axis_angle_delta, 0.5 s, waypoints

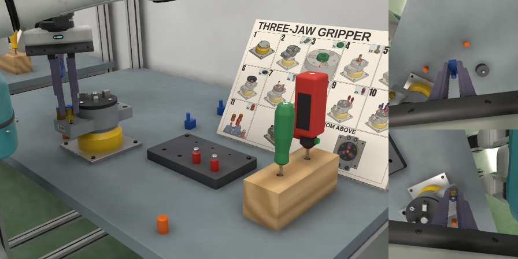R 257 42 124, 0 -1 -100, -96 28 0, 16. L 302 298 147, 2 1 -100, 59 81 2, 17. Base. Camera 53 -853 414, 46 81 -37, 86 -50 -3

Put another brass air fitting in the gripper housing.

right position: 0.0 0.0 -0.3; gripper: 0.0
left position: 0.0 0.0 0.0; gripper: 0.0
base: 0.0 0.0 0.0
